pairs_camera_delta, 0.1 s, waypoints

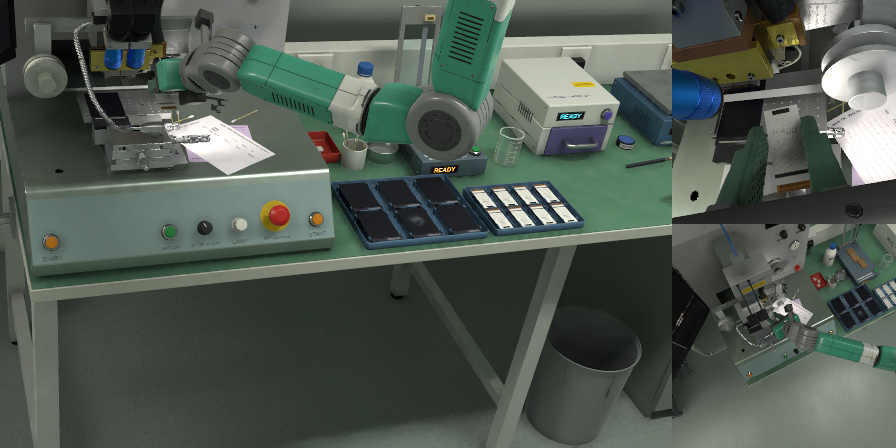R -285 -229 1720, -56 6 83, 82 -11 56, 28. Camera 951, 14 -82 -56

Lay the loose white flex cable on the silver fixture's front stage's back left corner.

position x=-27 y=+6 z=+1 rotation rx=-0.5 ry=+1.8 rz=+2.7 grip=-2
